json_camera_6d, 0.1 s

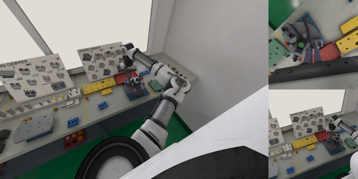R -40 -98 715, 0 66 75, -100 4 -4, 7. Base. Head -26 49. Camera 1472, 0 -66 -75
{"arm": {"position": [-0.040, -0.098, 0.715], "rotation": [0.062, 0.748, -0.661, -0.998, 0.043, -0.045], "gripper": 0.007}, "base": [0.000, 0.000, 0.000], "head": [-0.450, 0.849]}

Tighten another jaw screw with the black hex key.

{"arm": {"position": [-0.040, -0.098, 0.715], "rotation": [-0.250, 0.726, -0.641, -0.968, -0.191, 0.161], "gripper": 0.000}, "base": [0.000, 0.000, 0.000], "head": [-0.450, 0.849]}
